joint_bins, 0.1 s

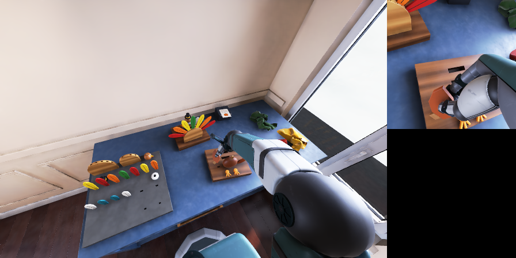R joints -70 36 99 28 42, 222 541 193, -44 -4 -90, 75 52 -40, 2, tips 15 38 125, 21 53 126, 3 55 125. Torso joints 667. Base. Head 70 50. Camera -32 246 855, 22 60 -77, 94 -34 0

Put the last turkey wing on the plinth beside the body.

128 128 128 128 128 0 128 128 128 128 128 128 128 128 128 128 128 128 128 128 128
